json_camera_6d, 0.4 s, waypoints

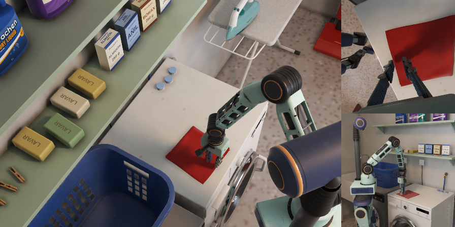R 177 195 1765, 4 55 84, -81 -47 35, 28. Camera 2478, -4 -55 -83
{"arm": {"position": [0.177, 0.195, 1.765], "rotation": [-0.586, 0.691, -0.422, -0.809, -0.472, 0.351], "gripper": 0.028}}

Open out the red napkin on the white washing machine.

{"arm": {"position": [0.170, 0.211, 1.777], "rotation": [-0.608, 0.678, -0.412, -0.793, -0.494, 0.356], "gripper": 0.028}}
